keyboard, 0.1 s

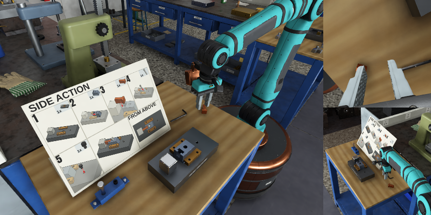R 184 522 655, 0 100 -1, -88 -1 -47, 34. Base. Camera 603, 2 64 77, 100 -3 0

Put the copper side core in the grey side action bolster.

> d5 f3 w12 e6
